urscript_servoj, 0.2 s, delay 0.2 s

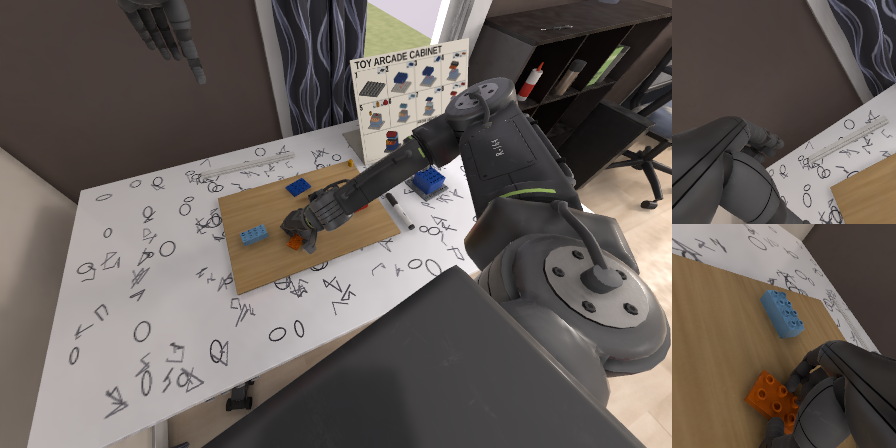R joints 88 50 -125 119 25 -41 78, 458 -148 718, 0 0 -100, 89 45 0, 16, tips 14 19 90, 14 58 91, 5 36 60, -8 34 53, -18 33 48. L joints 125 1 -99 68 92 -81 67, 563 -82 1120, 0 0 -100, -100 0 0, 81, tips 13 10 103, 18 -89 104, 3 -90 105, -11 -90 102, -24 -88 86. Torso joints 619. Base. Head -33 55. Camera 114 -41 1279, 48 -32 -82, -55 -84 0
servoj([1.5352, 0.8757, -2.1875, 2.0710, 0.4383, -0.7136, 1.3533]) # right
rq_move(203) # right
set_thumb([0.014, 0.019, 0.090]) # right
set_index([0.014, 0.058, 0.091]) # right
set_middle([0.005, 0.036, 0.060]) # right
set_ring([-0.008, 0.034, 0.053]) # right
set_little([-0.018, 0.033, 0.048]) # right
servoj([2.1811, 0.0111, -1.7289, 1.1816, 1.5974, -1.4122, 1.1708]) # left
rq_move(0) # left
set_thumb([0.013, 0.010, 0.103]) # left
set_index([0.018, -0.089, 0.104]) # left
set_middle([0.003, -0.090, 0.105]) # left
set_ring([-0.011, -0.090, 0.102]) # left
set_little([-0.024, -0.088, 0.086]) # left
set_torso([0.619])
set_base([0.000, 0.000, 0.0000])
set_head([-0.5798, 0.9528])

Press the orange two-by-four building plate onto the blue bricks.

servoj([1.5719, 0.8853, -2.1880, 2.0939, 0.4816, -0.7233, 1.3298]) # right
rq_move(251) # right
set_thumb([0.015, 0.022, 0.089]) # right
set_index([0.015, 0.054, 0.090]) # right
set_middle([0.005, 0.036, 0.055]) # right
set_ring([-0.008, 0.033, 0.050]) # right
set_little([-0.017, 0.033, 0.046]) # right
